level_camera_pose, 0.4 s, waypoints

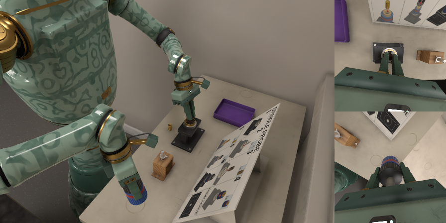R -79 565 338, 23 97 -12, 37 -20 -91, 52. L 100 627 682, 24 94 -22, -65 -1 -76, 11. Base. Camera 755, 1 67 75, 100 -1 0
R480641334523597488537480409052 L525657421524594478435499424011 B500500500

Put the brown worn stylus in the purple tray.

R480641335523597488538480409041 L525635421524594478435499424007
